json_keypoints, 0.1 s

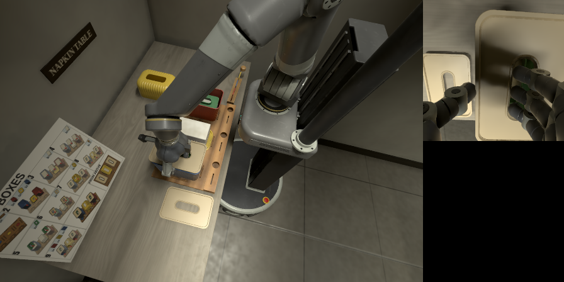R 366 309 166, 0 0 -100, 1 -100 1, 47, tips 0 -36 175, 30 34 178, 0 34 178, -30 34 178. Base. Camera 204 553 836, 7 -48 -88, -96 -26 7
{"arm": {"points": [365.5, 309.8, 286.3, 365.3, 342.7, 166.1, 366.1, 275.6, 166.5], "thumb": [0.0, -36.1, 175.3], "index": [30.3, 34.5, 177.9], "middle": [0.0, 34.4, 177.8], "ring": [-30.3, 34.3, 177.8]}, "base": [0.0, 0.0, 0.000]}

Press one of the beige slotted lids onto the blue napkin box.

{"arm": {"points": [365.5, 312.2, 284.2, 365.6, 336.5, 163.8, 366.2, 284.2, 164.6], "thumb": [0.0, -26.9, 173.2], "index": [30.3, 29.6, 177.0], "middle": [0.0, 29.5, 176.9], "ring": [-30.3, 29.4, 176.9]}, "base": [0.0, 0.1, 0.000]}
